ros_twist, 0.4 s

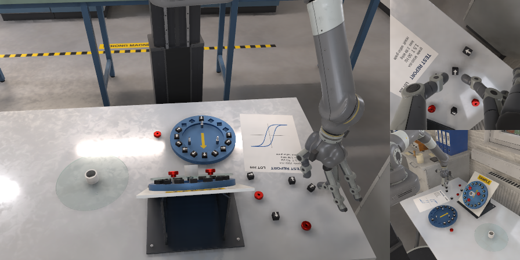R 627 311 797, 2 0 -100, 91 42 2, 28, tips 0 -27 176, 30 124 157, 0 25 178, -30 119 162. Base. Camera 1176 -184 1600, -71 15 -69, 20 98 1

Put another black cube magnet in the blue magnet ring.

twist: {linear: {x: -0.001, y: 0.004, z: -0.064}, angular: {x: 0.00, y: 0.00, z: 0.00}}
gripper: {position: 0.028}
thumb: {thumb_x: 0.000, thumb_y: 0.000, thumb_z: 0.000}
index: {index_x: 0.000, index_y: 0.000, index_z: 0.000}
middle: {middle_x: 0.000, middle_y: 0.000, middle_z: 0.000}
ring: {ring_x: 0.000, ring_y: 0.000, ring_z: 0.000}
cmd_vel: {linear: {x: 0.000, y: 0.000}, angular: {z: 0.000}}
